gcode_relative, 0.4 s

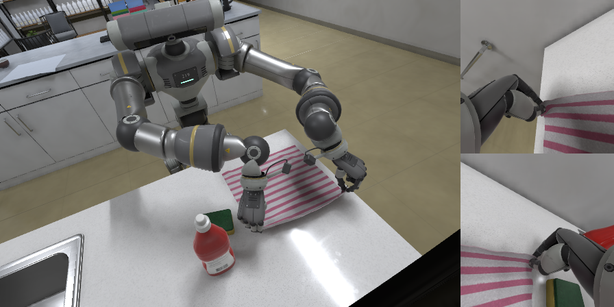R 750 -5 955, 1 -1 -100, 83 -56 2, 0, tips 13 33 103, 14 45 104, 5 38 53, -8 36 47, -18 35 43. L 758 263 955, 1 1 -100, -85 -53 -2, 0, tips 14 -33 103, 14 -45 104, 5 -38 53, -8 -36 47, -18 -35 43. Camera 1022 -116 1502, -70 19 -68, 39 91 -15

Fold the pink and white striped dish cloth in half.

T1 G91 G1 X-7.9 Y-0.5 Z8.8 A-0.5 B-2.0 C6.2 S0.0
T2 G91 G1 X-7.5 Y0.4 Z9.0 A0.2 B-1.9 C-5.7 S0.6
